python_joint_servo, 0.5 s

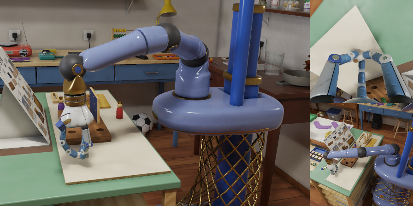R joints -53 69 -49 53 49 77 79, 562 353 48, -5 1 -100, 43 -90 -3, 15, tips 0 -17 146, 11 6 145, -14 9 146. Torso joints 507. Base. Camera 696 1396 521, -31 -90 -29, -95 31 4
arm.servo_j([-0.932, 1.208, -0.852, 0.922, 0.847, 1.339, 1.374])
arm.gripper.move(0.015)
arm.move_thumb(0.000, -0.017, 0.146)
arm.move_index(0.011, 0.006, 0.145)
arm.move_middle(-0.014, 0.009, 0.146)
torso.move(0.507)
base.move(0.000, 0.000, 0.000)

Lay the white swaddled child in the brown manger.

arm.servo_j([-0.926, 1.001, -0.928, 1.330, 0.812, 1.281, 1.034])
arm.gripper.move(0.000)
arm.move_thumb(0.000, -0.009, 0.142)
arm.move_index(0.006, 0.003, 0.142)
arm.move_middle(-0.007, 0.000, 0.141)
torso.move(0.506)
